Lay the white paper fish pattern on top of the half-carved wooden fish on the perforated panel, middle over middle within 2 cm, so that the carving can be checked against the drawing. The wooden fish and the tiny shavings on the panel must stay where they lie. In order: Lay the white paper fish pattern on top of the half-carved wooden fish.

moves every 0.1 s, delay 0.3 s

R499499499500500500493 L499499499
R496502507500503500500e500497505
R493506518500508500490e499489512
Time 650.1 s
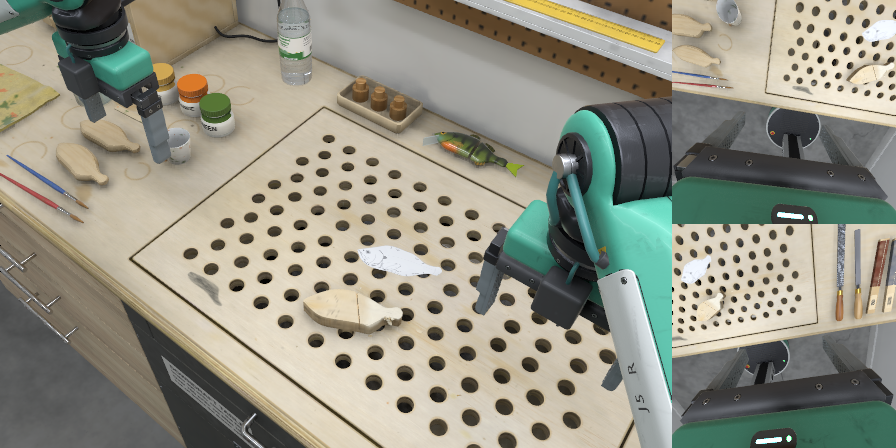C549 R543620321500600500578500438110e550604237 L434623395500600501578500437110e353609416

R489510530500512500500e497480521
R487514540500515500493e495476528
R485517545500516500500e494482535
R485518545501517500493e493492542
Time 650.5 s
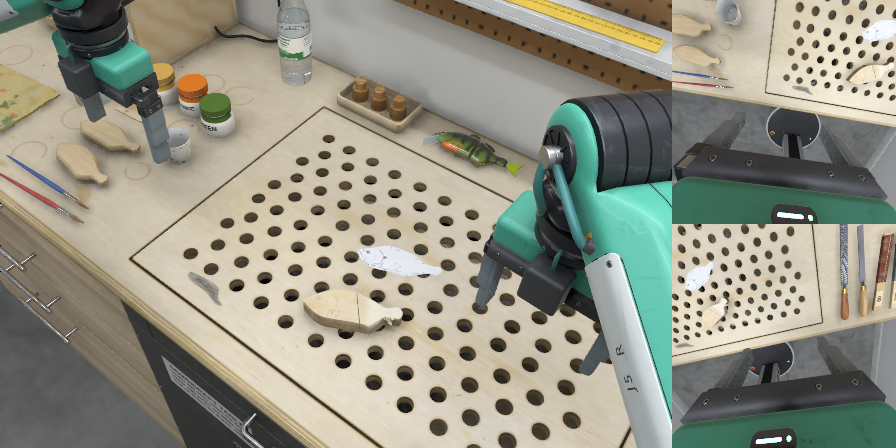C549 R541623327500600499573500432095e550602239 L435623394500600501578500437110e353609416

R485520545501517500500
R486521544501517500493 L499499499
R486522544500517499500
R485523543500516499492
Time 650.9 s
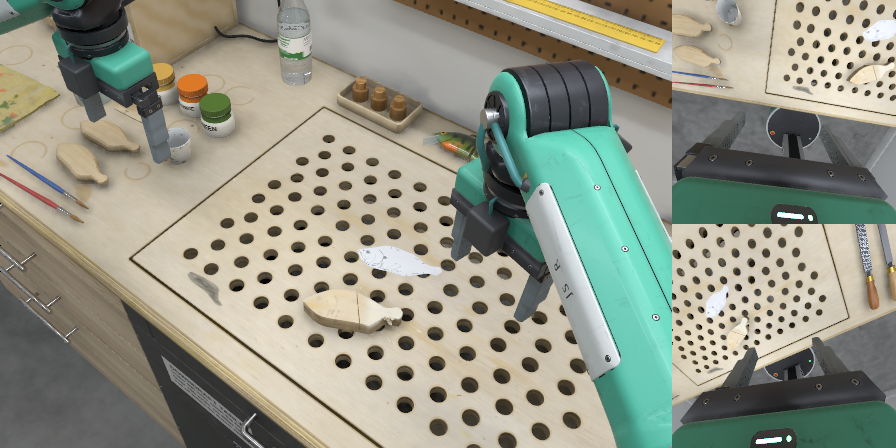C549 R536629343500600499557499418081e548595253 L434623395500600500578500437110e353609416

R485525543501516500500
R486526542501517500496
R487529540501517500500
R488531538501517500500
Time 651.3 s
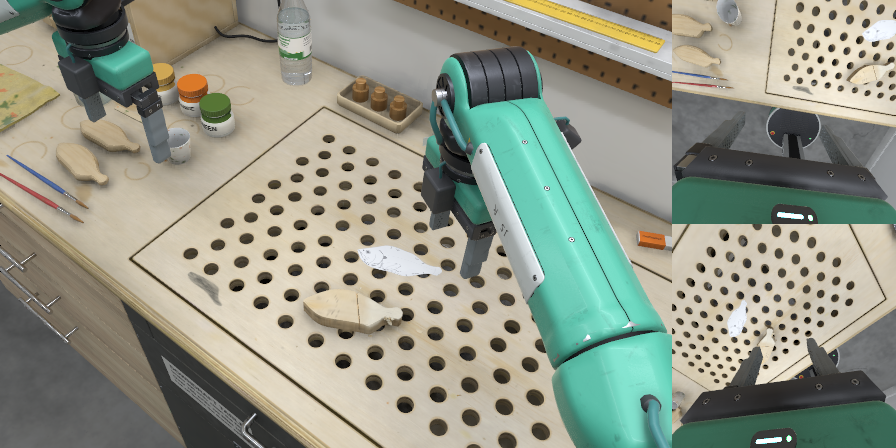C549 R530640365500600499532499405066e543597271 L434623395500600500578500437110e353609416

R488533536501517500500
R489536534501517500500
R490540530501516500500
R491543526501516500500
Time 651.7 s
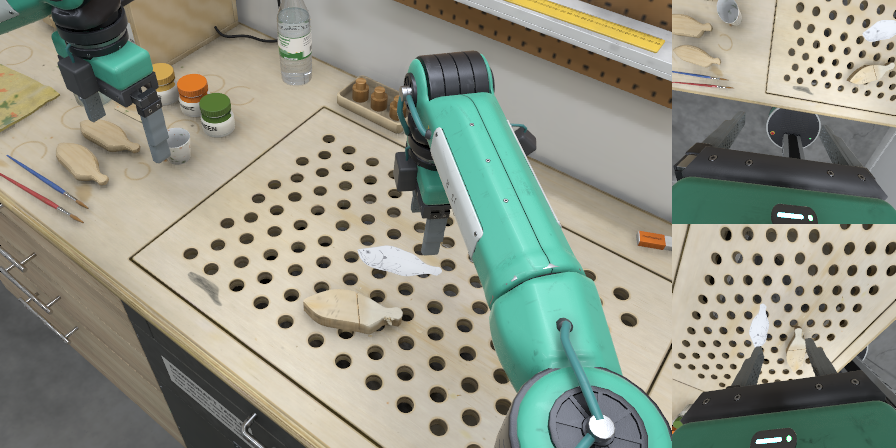C549 R524653383500600499507499400062e536602288 L434623395500600500578500437110e353609415

R494540519501517499500
R496536511500517499500
R498528505500514500500
R498520501501510500500
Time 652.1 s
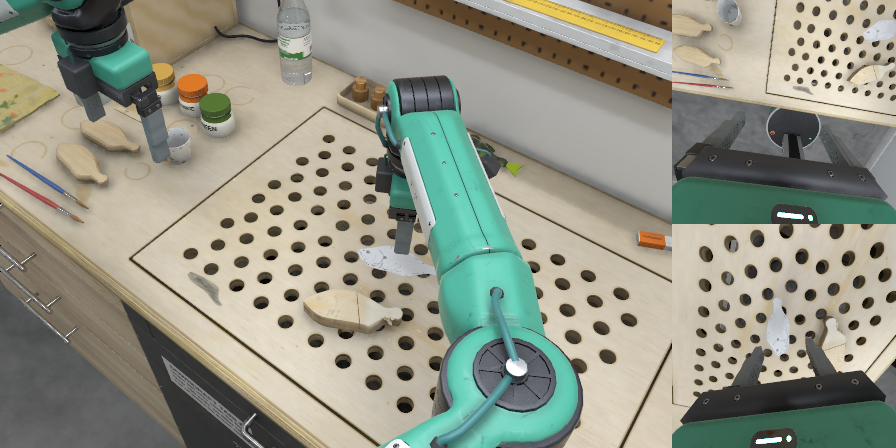C549 R521671396500600499482499402062e528611301 L434623395500600500578500437110e353609415

R499511499501506500500
R500504499
hold
hold
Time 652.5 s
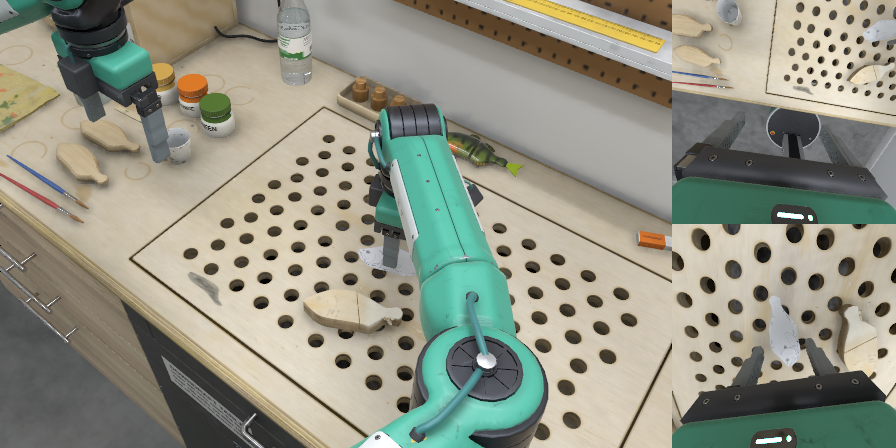C549 R520682398500600499464499407062e524617305 L434623395500600500578500437110e353609416

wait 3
R500498497
R500498496500501500500
hold
hold
